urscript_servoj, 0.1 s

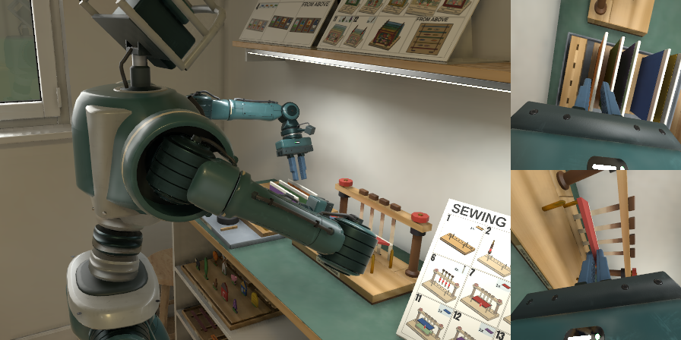R joints 63 20 -99 108 -10 -85 7, 514 -4 119, 94 8 -34, 34 3 94, 5. L joints 81 48 -85 54 111 -81 -83, 575 352 136, 4 -42 -91, -100 -8 0, 19. Torso joints 448. Base. Camera -128 -950 615, 37 88 -30, 92 -38 2
servoj([1.0989, 0.3486, -1.7263, 1.8842, -0.1829, -1.4775, 0.1193]) # right
rq_move(243) # right
servoj([1.4178, 0.8448, -1.4845, 0.9413, 1.9379, -1.4205, -1.4510]) # left
rq_move(210) # left
set_torso([0.448])
set_base([0.000, 0.000, 0.0000])

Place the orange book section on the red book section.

servoj([1.0856, 0.3463, -1.7339, 1.8597, -0.2013, -1.4592, 0.1316]) # right
rq_move(255) # right
servoj([1.4041, 0.8451, -1.4836, 0.9527, 1.9363, -1.4071, -1.4394]) # left
set_base([0.000, 0.000, 0.0001])
